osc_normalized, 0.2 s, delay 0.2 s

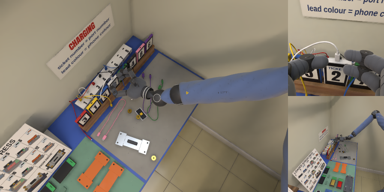R 483 -1043 1014, 71 -63 -31, -66 -75 -1, 27, tips 0 -25 159, 15 24 160, -15 24 160. Base. Camera 427 -610 1880, -8 -35 -94, -98 19 1

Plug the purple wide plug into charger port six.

[-0.035, 0.043, 0.031, 0.037, 0.045, -0.013, 0.64, 0.000, 0.000, 0.000, 0.000, 0.000, 0.000, 0.000, 0.000, 0.000, 0.000, 0.000, 0.000]
